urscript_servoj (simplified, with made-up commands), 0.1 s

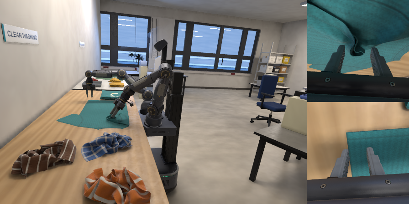R joints 3 51 11 41 -29 90 -86, 636 -265 856, 0 0 -100, -100 0 0, 31. L joints -43 -4 -33 133 -65 35 67, 404 244 847, 56 12 -82, -21 98 0, 46. Torso joints 338. Base. Camera 376 1491 1318, -21 -94 -28, -98 20 7
right: servoj([0.0597, 0.8987, 0.1999, 0.7122, -0.5063, 1.5690, -1.4962])
right: rq_move(183)
left: servoj([-0.7485, -0.0702, -0.5679, 2.3221, -1.1402, 0.6078, 1.1641])
left: rq_move(149)
set_torso([0.338])
set_base([0.000, 0.000, 0.0000])

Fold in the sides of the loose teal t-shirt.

right: servoj([0.0597, 0.8992, 0.1998, 0.7114, -0.5062, 1.5696, -1.4964])
left: servoj([-0.7503, -0.0699, -0.5663, 2.3206, -1.1372, 0.6105, 1.1633])
left: rq_move(209)
